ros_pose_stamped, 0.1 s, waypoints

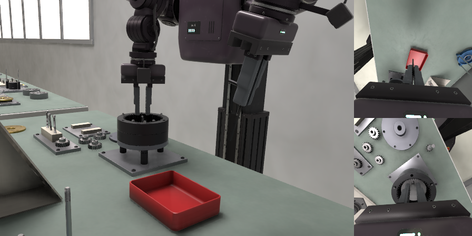R 390 52 127, 0 1 -100, -86 52 0, 16. L 460 428 222, 4 -26 -97, 99 14 0, 5. Base. Camera 855 725 293, -64 -74 -22, -76 65 4
right_pose: {position: {x: 0.3902, y: 0.0520, z: 0.1266}, orientation: {x: -0.492, y: 0.870, z: 0.003, w: 0.000}}
right_gripper: {position: 0.0161}
left_pose: {position: {x: 0.4596, y: 0.4280, z: 0.2223}, orientation: {x: 0.649, y: 0.750, z: -0.086, w: 0.099}}
left_gripper: {position: 0.0046}
base: {forward: 0.0000, left: 0.0000, turn_left: 0.000}

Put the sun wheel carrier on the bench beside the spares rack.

right_pose: {position: {x: 0.3903, y: 0.0517, z: 0.1195}, orientation: {x: -0.490, y: 0.872, z: -0.001, w: 0.001}}
left_pose: {position: {x: 0.4595, y: 0.4279, z: 0.2224}, orientation: {x: 0.650, y: 0.749, z: -0.085, w: 0.097}}
left_gripper: {position: 0.0000}
base: {forward: 0.0004, left: 0.0006, turn_left: 0.000}
